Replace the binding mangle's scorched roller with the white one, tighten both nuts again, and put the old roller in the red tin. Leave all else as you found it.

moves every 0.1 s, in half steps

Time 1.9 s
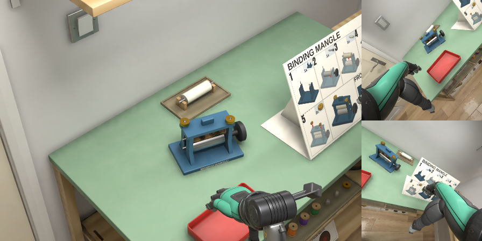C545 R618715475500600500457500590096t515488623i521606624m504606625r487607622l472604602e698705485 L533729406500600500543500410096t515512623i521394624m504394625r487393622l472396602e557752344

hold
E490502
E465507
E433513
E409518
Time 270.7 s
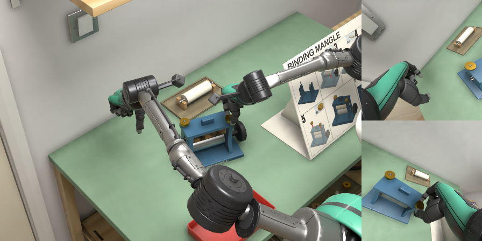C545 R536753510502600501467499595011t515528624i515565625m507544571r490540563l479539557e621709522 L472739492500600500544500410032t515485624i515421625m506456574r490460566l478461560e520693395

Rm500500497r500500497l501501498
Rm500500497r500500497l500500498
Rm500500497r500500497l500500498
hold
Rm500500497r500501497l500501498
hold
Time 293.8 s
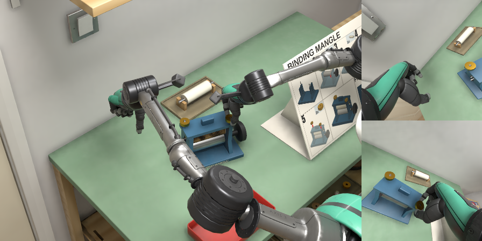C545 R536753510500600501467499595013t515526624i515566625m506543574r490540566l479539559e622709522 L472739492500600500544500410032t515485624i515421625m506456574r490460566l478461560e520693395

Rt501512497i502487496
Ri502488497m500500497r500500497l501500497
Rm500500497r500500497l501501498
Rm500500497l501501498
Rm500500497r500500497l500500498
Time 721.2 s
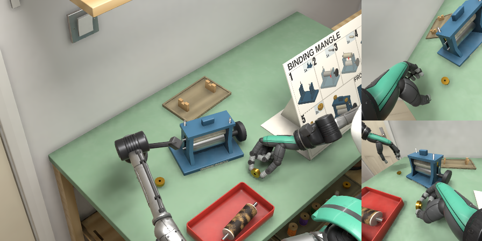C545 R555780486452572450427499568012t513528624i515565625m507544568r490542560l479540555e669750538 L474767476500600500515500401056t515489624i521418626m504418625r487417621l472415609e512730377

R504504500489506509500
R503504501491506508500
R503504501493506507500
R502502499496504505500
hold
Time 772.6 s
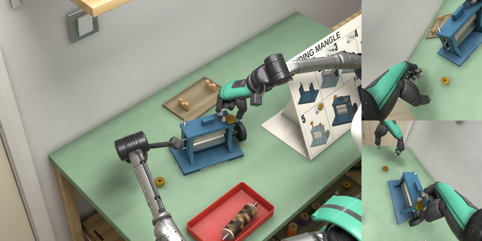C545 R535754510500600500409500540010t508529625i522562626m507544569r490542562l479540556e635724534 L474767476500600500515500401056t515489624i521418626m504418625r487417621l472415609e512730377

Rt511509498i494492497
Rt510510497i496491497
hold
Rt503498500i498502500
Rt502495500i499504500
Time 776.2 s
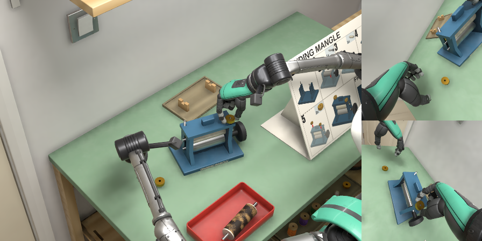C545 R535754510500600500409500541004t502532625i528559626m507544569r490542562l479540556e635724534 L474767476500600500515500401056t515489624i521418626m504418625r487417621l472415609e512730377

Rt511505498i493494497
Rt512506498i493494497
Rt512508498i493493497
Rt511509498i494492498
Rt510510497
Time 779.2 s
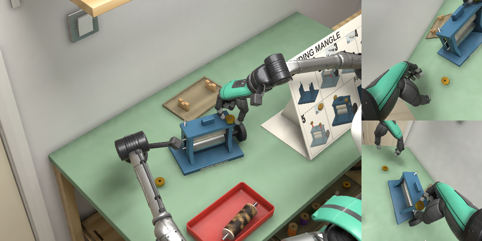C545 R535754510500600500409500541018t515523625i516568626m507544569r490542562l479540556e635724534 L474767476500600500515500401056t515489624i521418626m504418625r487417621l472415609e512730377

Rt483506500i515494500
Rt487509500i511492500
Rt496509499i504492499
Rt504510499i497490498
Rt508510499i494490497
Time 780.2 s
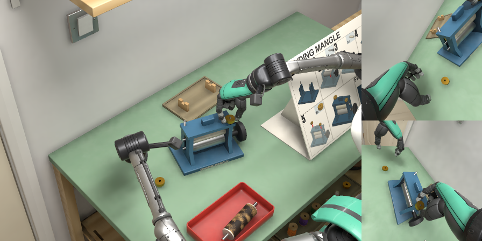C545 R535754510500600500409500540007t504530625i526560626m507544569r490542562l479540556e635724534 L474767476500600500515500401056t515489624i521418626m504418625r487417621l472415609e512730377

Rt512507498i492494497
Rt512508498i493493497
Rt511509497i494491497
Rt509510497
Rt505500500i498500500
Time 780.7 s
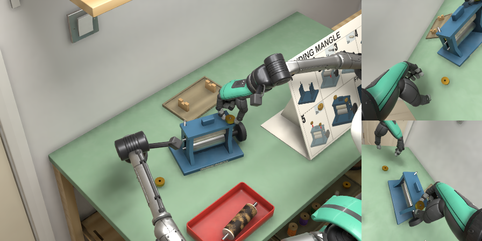C545 R535754510500600500409500540012t515527624i515564626m507544569r490542562l479540556e635724534 L474767476500600500515500401056t515489624i521418626m504418625r487417621l472415609e512730377

Rt503497500i500503500
Rt501496500i499504500
Rt497497500i502503500
Rt490499500i509500500
Rt484504500i514496500
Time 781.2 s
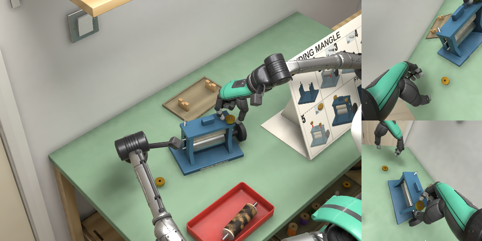C545 R535754510500600500409500541018t513523625i518568626m507544569r490542562l479540556e635724534 L474767476500600500515500401056t515489624i521418626m504418625r487417621l472415609e512730377

Rt484508500i514493500
Rt492509499i508492499
Rt501510499i500491498
Rt508510499i495490498
Rt508509499i493490498
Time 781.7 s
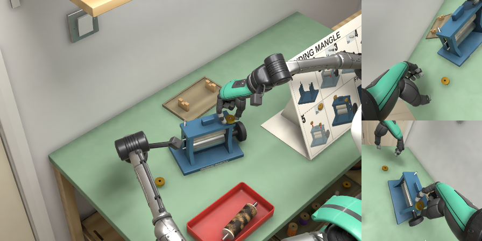C545 R535754510500600500409500541002t500533624i530558626m507544569r490542562l479540556e635724534 L474767476500600500515500401056t515489624i521418626m504418625r487417621l472415609e512730377

Rt509506500i495493498
Rt509505500i495494498
Rt510505499i494494497
Rt511505499i493494497
Rt512506498i493494497
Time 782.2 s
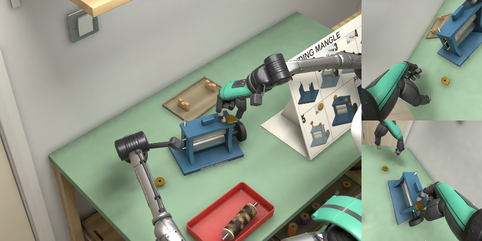C545 R535754510500600500409500540008t504530625i524561626m507544569r490542562l479540556e635724534 L474767476500600500515500401056t515489624i521418626m504418625r487417621l472415609e512730377

Rt513507498i494493497
Rt512509498i494492497
Rt510510497
Rt508511497
Rt504498500i499502500
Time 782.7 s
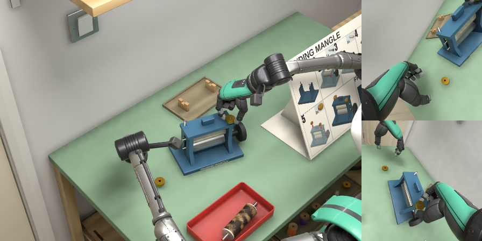C545 R535754510500600500409500540012t516527625i516564626m507544569r490542562l479540556e635724534 L474767476500600500515500401056t515489624i521418626m504418625r487417621l472415609e512730377

Rt502495500i499505500
Rt499496500i500504500
Rt493498500i506502500
Rt486503500i513497500
R500500500t484507500i515493500
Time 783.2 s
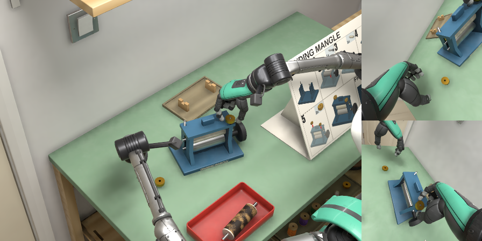C545 R535754510500600500409500541016t506524625i525567626m507544569r490542562l479540556e635724534 L474767476500600500515500401056t515489624i521418626m504418625r487417621l472415609e512730377

Rt488508500i510492500
Rt497509499i502492499
Rt505510499i496490498
Rt509510499i494490497
Rt509506500i495493498
Rt509506500i495493498
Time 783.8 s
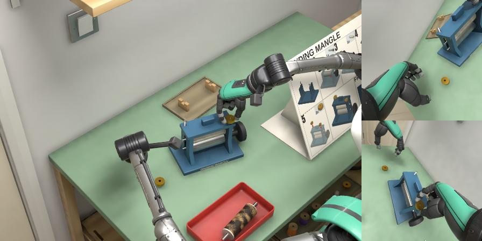C545 R535754510500600500409500541003t501533625i529558626m507544569r490542562l479540556e635724534 L474767476500600500515500401056t515489624i521418626m504418625r487417621l472415609e512730377

Rt509505499i494494497
Rt511505499i494494497
Rt512506498i493494497
Rt512507498i493493497
Rt512508497i493492497
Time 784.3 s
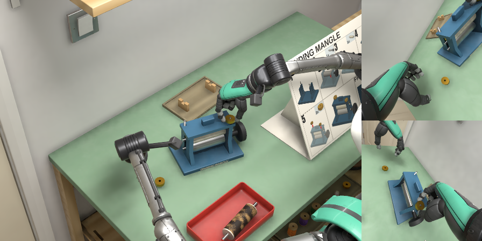C545 R535754510500600500409500540010t507528625i521562626m507544569r490542562l479540556e635724534 L474767476500600500515500401056t515489624i521418626m504418625r487417621l472415609e512730377

Rt511509497
Rt509511497
Rt504500500i498501500
Rt503497500i499504500
Rt501496500i499505500
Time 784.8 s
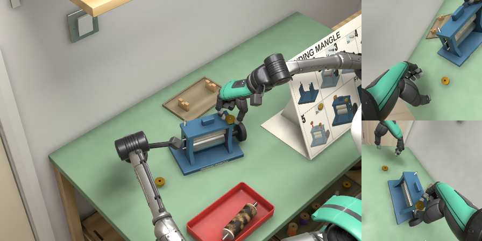C545 R535754510500600500409500540014t516526624i515565626m507544569r490542562l479540556e635724534 L474767476500600500515500401056t515489624i521418626m504418625r487417621l472415609e512730377

Rt496497500i503503500
Rt488500500i510500500
Rt484505500i515495500
Rt485508500i513492500
Rt494509500i506492500
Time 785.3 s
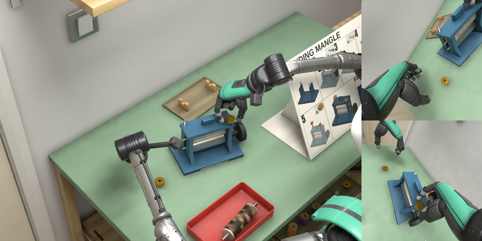C545 R535754510500600500409500541012t500527625i530564626m507544569r490542562l479540556e635724534 L474767476500600500515500401056t515489624i521418626m504418625r487417621l472415609e512730377

Rt503510500i498491499
Rt508511499i494489497
Rt509507500i494492498
hold
Rt509505499i495494497
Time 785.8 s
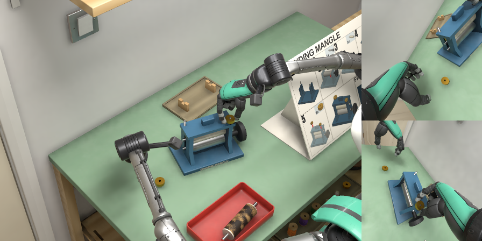C545 R535754510500600500409500541003t501533625i528558626m507544569r490542562l479540556e635724534 L474767476500600500515500401056t515489624i521418626m504418625r487417621l472415609e512730377

Rt510505499i494494497
Rt511505498i493494497
Rt512506498i493494497
Rt512508498i494493497
Rt512509497i495492497
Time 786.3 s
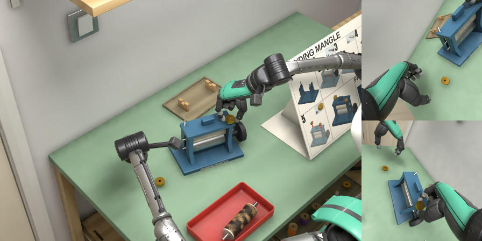C545 R535754510500600500409500540011t509528625i520563626m507544569r490542562l479540556e635724534 L474767476500600500515500401056t515489624i521418626m504418625r487417621l472415609e512730377

hold
Rt505500500i497500500
Rt502498500i498503500
Rt502496500i499505500
Rt498497500i501504500
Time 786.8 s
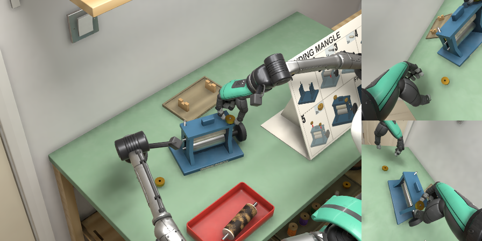C545 R535754510500600500409500541016t516525625i515566626m507544569r490542562l479540556e635724534 L474767476500600500515500401056t515489624i521418626m504418625r487417621l472415609e512730377

Rt491499500i507501500
Rt485503500i514496500
Rt484507500i515493500
Rt491508500i509492500
Rt500510500i501491499
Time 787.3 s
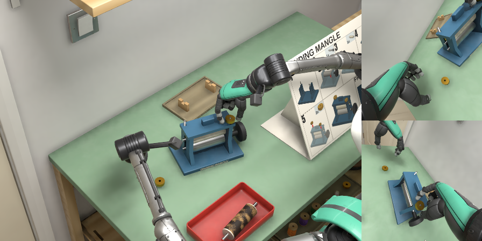C545 R535754510500600500409500541010t499528625i531562626m507544569r490542562l479540556e635724534 L474767476500600500515500401056t515489624i521418626m504418625r487417621l472415609e512730377

Rt507511499i495490498
Rt508510499i494490497
Rt509506500i495493498
Rt509505499
Rt509505499i494494497
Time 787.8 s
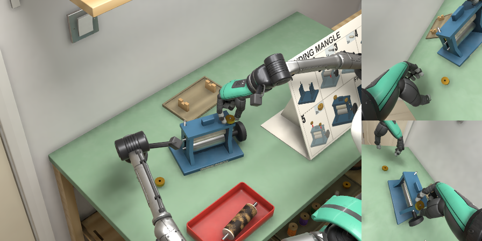C545 R535754510500600500409500541004t502533625i529558626m507544569r490542562l479540556e635724534 L474767476500600500515500401056t515489624i521418626m504418625r487417621l472415609e512730377

Rt510505498i493494497
Rt511506498i492494497
Rt512507498i493493497
Rt512509498i494492497
Rt511510497i496491497
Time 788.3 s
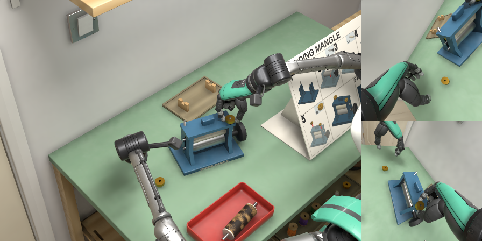C545 R535754510500600500409500540011t511527625i518563626m507544569r490542562l479540556e635724534 L474767476500600500515500401056t515489624i521418626m504418625r487417621l472415609e512730377

hold
Rt503499500i498502500
Rt502496500i499505500
Rt500496500
Rt494498500i505502500
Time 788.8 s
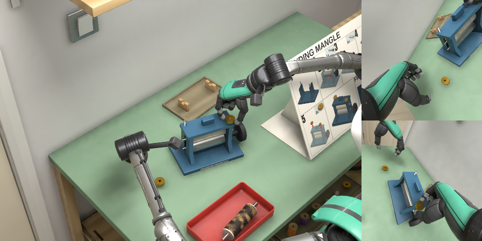C545 R535754510500600500409500541017t517524625i515567626m507544569r490542562l479540556e635724534 L474767476500600500515500401056t515489624i521418626m504418625r487417621l472415609e512730377

Rt487502500i512498500
Rt483506500i515494500
Rt488508500i512492500
Rt496509499i504492499
Rt504510499i497491498
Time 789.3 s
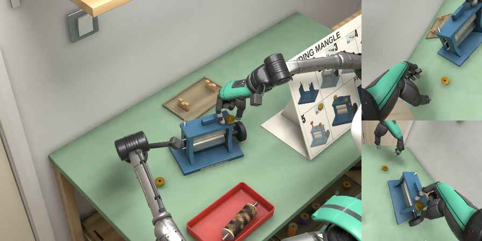C545 R535754510500600500409500541009t499529625i532561626m507544569r490542562l479540556e635724534 L474767476500600500515500401056t515489624i521418626m504418625r487417621l472415609e512730377

Rt508510499i494490497
Rt509506500
Ri495493498
Rt509505499i494494498
Rt510505499i493494498
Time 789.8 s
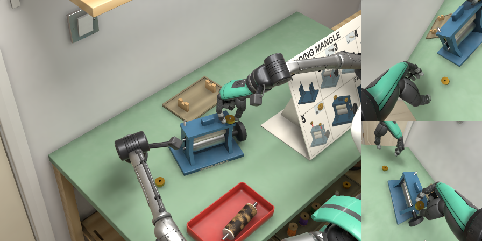C545 R535754510500600500409500541005t502531624i527559626m507544569r490542562l479540556e635724534 L474767476500600500515500401056t515489624i521418626m504418625r487417621l472415609e512730377

Rt511506498i493494497
R502500499t512507498i493493497
Rt513508498i494493497
Rt511509498i495491497
Rt509510497
